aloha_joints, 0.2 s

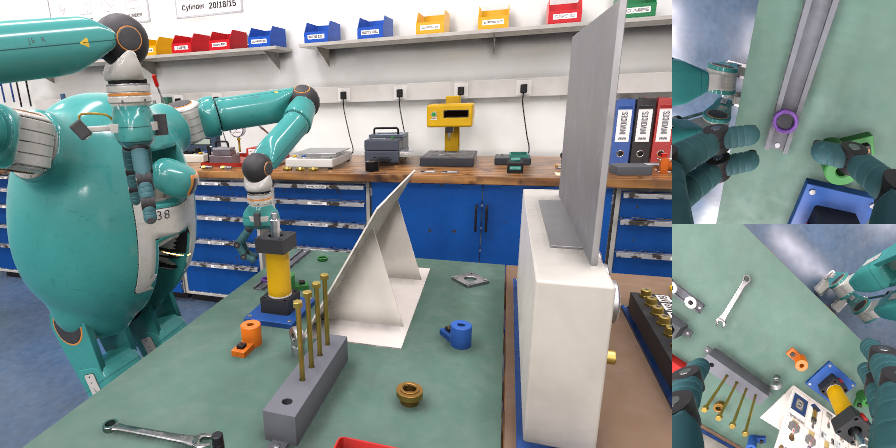R joints 93 91 -59 127 115 -97 -74, 324 -276 306, 0 0 -100, -71 71 0, 126, tips 0 -76 145, 12 74 147, -12 74 147. L joints 96 58 -105 135 -104 63 112, 284 146 60, 0 0 -100, 97 23 0, 39, tips 0 30 130, 12 -26 131, -12 -27 130. Torso joints 484. Base. Camera 845 -847 457, -33 90 -26, 94 34 -4
[1.679, 1.006, -1.832, 2.360, -1.823, 1.093, 1.961, 0.31, 0.000, 0.030, 0.130, 0.012, -0.026, 0.131, -0.012, -0.027, 0.130, 1.624, 1.581, -1.030, 2.210, 2.003, -1.698, -1.298, 1.00, 0.000, -0.076, 0.145, 0.012, 0.074, 0.147, -0.012, 0.074, 0.147, 0.484, 0.000, 0.000, 0.000]

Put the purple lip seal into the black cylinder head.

[1.680, 1.007, -1.833, 2.363, -1.825, 1.093, 1.961, 0.30, 0.000, 0.029, 0.129, 0.012, -0.027, 0.131, -0.012, -0.027, 0.131, 1.625, 1.582, -1.030, 2.210, 2.004, -1.698, -1.298, 1.00, 0.000, -0.076, 0.145, 0.012, 0.074, 0.147, -0.012, 0.074, 0.147, 0.484, 0.000, 0.000, 0.000]
